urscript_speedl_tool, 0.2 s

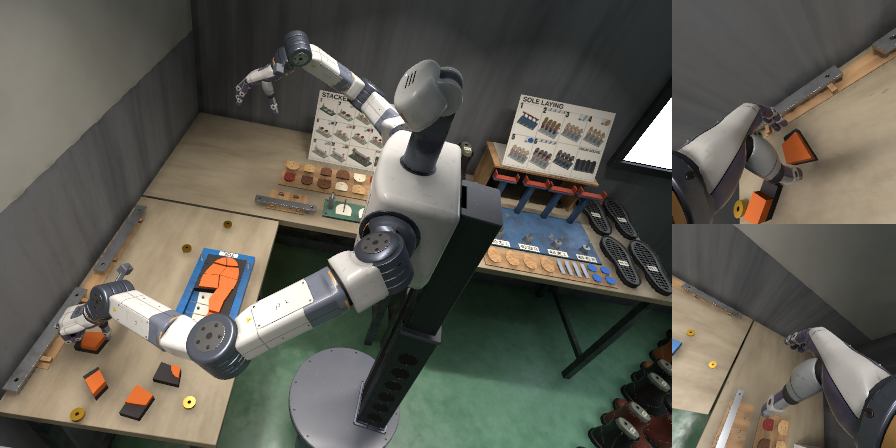R -138 634 1160, 0 100 0, -97 0 24, 96, tips 15 -12 123, 21 106 124, 4 106 125, -13 107 122, -28 104 102. L -466 1006 567, 0 100 0, 100 0 -4, 72, tips 15 -3 125, 24 -90 126, 6 -90 125, -10 -41 66, -21 -39 59. Camera 1066, 11 68 73, 99 -16 0

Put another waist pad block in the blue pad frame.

speedl(in_tool([0.000, 0.000, 0.000, 0.00, 0.00, 0.00]), a=5) # right
rq_move(0) # right
set_thumb([0.000, 0.000, 0.000]) # right
set_index([0.000, 0.000, 0.000]) # right
set_middle([0.000, 0.000, 0.000]) # right
set_ring([0.000, 0.000, 0.000]) # right
set_little([0.000, 0.000, 0.000]) # right
speedl(in_tool([-0.001, 0.000, 0.006, 0.00, 0.00, 0.00]), a=5) # left
rq_move(64) # left
set_thumb([0.000, 0.000, 0.000]) # left
set_index([0.000, 0.000, 0.000]) # left
set_middle([0.000, 0.000, 0.000]) # left
set_ring([0.000, 0.000, 0.000]) # left
set_little([0.000, 0.000, 0.000]) # left
